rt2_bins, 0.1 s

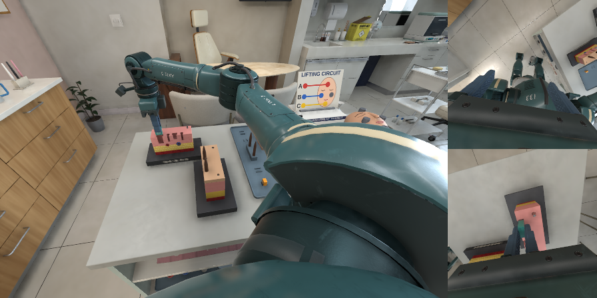R 599 -342 1027, 0 0 -100, 75 -66 0, 11. L 257 131 1387, 0 0 -100, 0 -100 0, 110. Base. Head -52 40. Camera 82 -67 1374, 47 -60 -64, -79 -62 0

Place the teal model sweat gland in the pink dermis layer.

0 128 128 127 128 128 128 255 128 128 128 128 128 128 0 128 128 128 128 128
